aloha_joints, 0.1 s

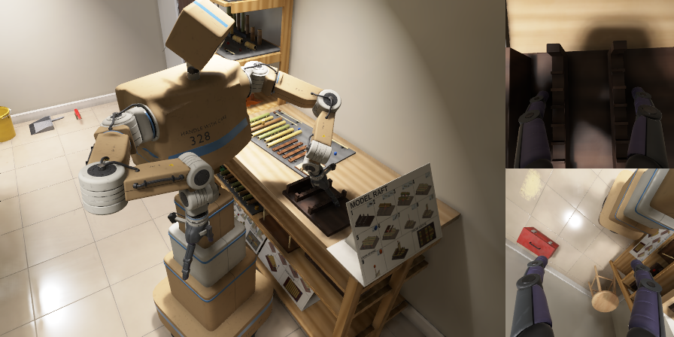R joints 101 41 -102 123 -84 5 60, 317 -276 204, -4 -4 -100, -35 94 -3, 126, tips 0 -74 146, 0 74 147. L joints 74 33 -113 96 -81 -34 -35, 348 381 36, 11 42 -90, 96 -26 0, 126, tips 0 74 147, 0 -74 147. Torso joints 588. Base. Camera 867 -650 1010, -54 59 -60, 74 68 1
[1.289, 0.583, -1.968, 1.673, -1.415, -0.589, -0.611, 1.00, 0.000, 0.074, 0.147, 0.000, -0.074, 0.147, 1.764, 0.716, -1.788, 2.140, -1.463, 0.095, 1.051, 1.00, 0.000, -0.074, 0.146, 0.000, 0.074, 0.147, 0.588, 0.000, 0.000, 0.000]

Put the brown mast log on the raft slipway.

[1.297, 0.584, -1.965, 1.684, -1.427, -0.584, -0.601, 1.00, 0.000, 0.074, 0.146, 0.000, -0.074, 0.147, 1.764, 0.716, -1.788, 2.140, -1.463, 0.095, 1.051, 1.00, 0.000, -0.074, 0.146, 0.000, 0.074, 0.147, 0.588, 0.000, 0.000, 0.000]
